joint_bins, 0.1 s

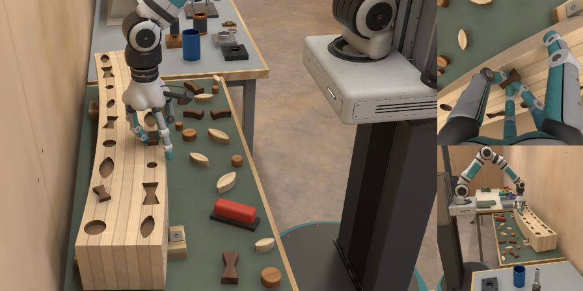R joints -11 32 105 0 43 5, 579 102 162, 1 0 -100, 99 11 1, 8, tips 0 -16 147, 89 -29 145, 5 8 147, -7 8 145, -89 -29 145. Torso joints 695. Base. Camera 580 1144 826, -13 -82 -56, -99 15 0

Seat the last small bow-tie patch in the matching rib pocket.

128 128 128 128 128 128 13 128 126 128 128 128 128 129 129 128 128 130 128 128 128 128 128 128 128 128
